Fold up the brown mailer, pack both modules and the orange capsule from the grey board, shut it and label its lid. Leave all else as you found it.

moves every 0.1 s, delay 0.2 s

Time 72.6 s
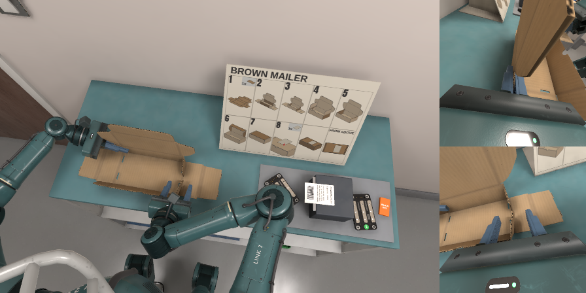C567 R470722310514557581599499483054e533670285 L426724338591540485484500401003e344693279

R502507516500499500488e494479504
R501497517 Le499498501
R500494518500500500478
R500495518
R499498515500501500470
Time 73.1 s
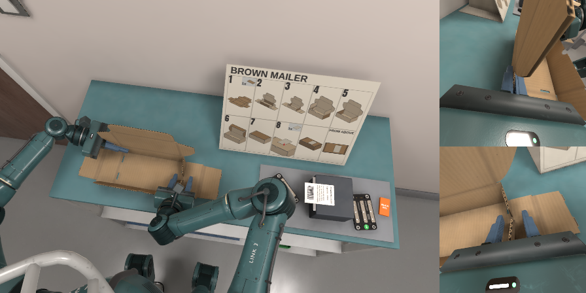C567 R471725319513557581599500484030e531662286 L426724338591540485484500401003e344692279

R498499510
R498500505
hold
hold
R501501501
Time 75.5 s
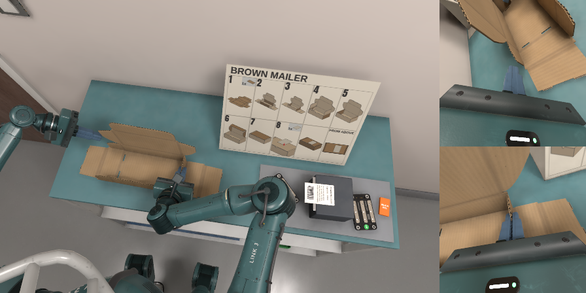C567 R470724323513557581599501484002e531661286 L403719348578562505442575466000e336686275

L515511507529511505500
L528516501517507503500
L521512484507503501500e495503492
L505506466e480493478
L500501456
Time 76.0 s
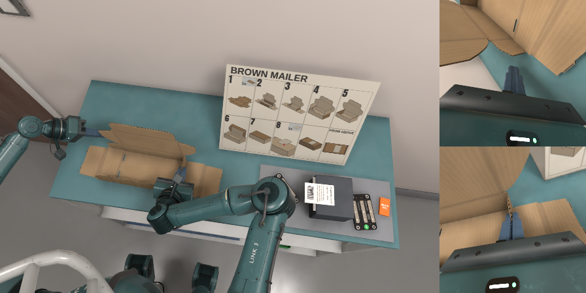C567 R470724323513557581599501484002e531661286 L411724348575563519434574511000e335690271

L508501456
L522501463500500502500
L532501472500500504500
L538500485500501505500
L537500498500501505500
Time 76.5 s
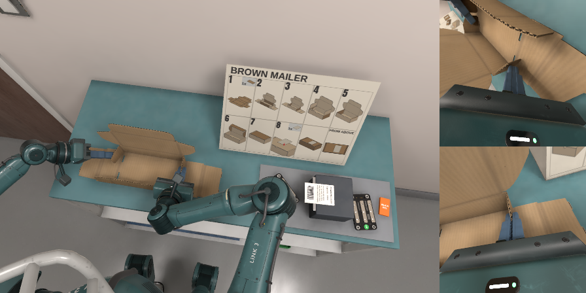C567 R470724323512557581599501485002e531661286 L416724330574565520433573511000e327686262

L530500509501500505500
L521499514501500504500
L505494503498502503500
L492487488496504502500
L481473481494506500500
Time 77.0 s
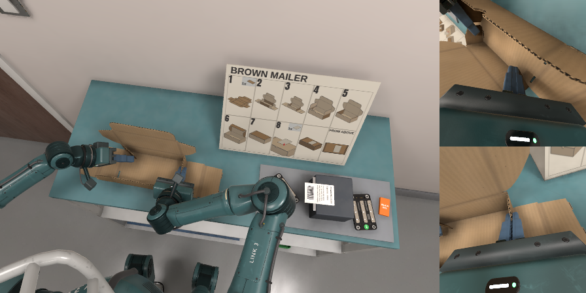C567 R470724323513557581599501483002e531661286 L431724331568570520427567512000e336689272

L479464483492507499500
L485473491494505499500
L494489497
hold
hold
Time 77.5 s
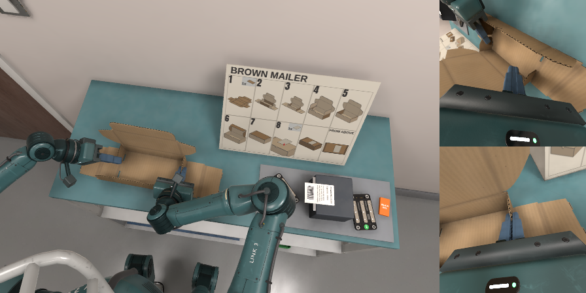C567 R470724323513557581599501483002e531661286 L423712324569572507428568512000e331683270

hold
hold
L483501479496504501500
L466502458493507503500
L458504450492508503500
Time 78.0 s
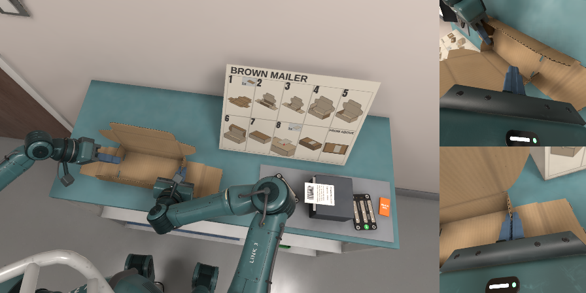C567 R470724323513557581599501483002e531661286 L423712324570572506428569512000e330683268

L463510455492508502500
L472531473495506502500
L482547493498503501500e496500490
L493538515e506512508
L503516531
